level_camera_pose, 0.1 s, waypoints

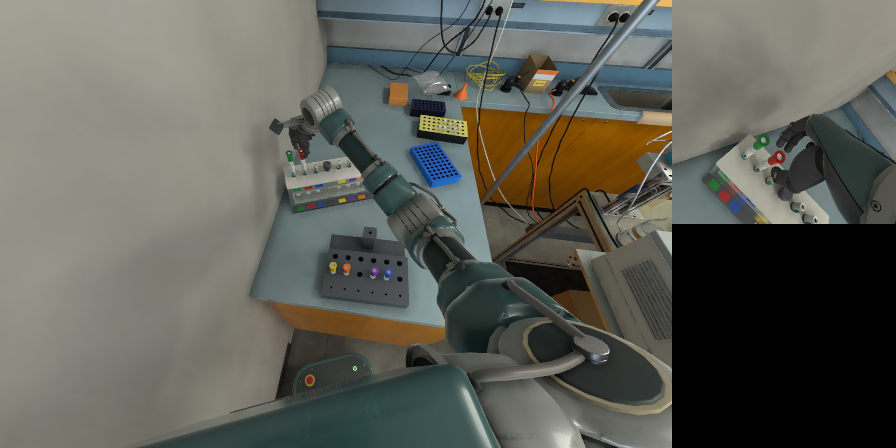R -104 505 579, -5 100 3, -48 -5 88, 29, tips 15 25 124, 24 69 125, 6 69 125, -10 40 66, -21 39 59. Base. Head -13 58. Camera 736, 0 85 53, 100 0 0
R474626395495600503452495588029t500500500i500500500m500500500r500500500l500500500 B500500500 E500500

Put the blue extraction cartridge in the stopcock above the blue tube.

R486625379495600502452496588029t500501500m500499500l500501499 B500499500 E496499
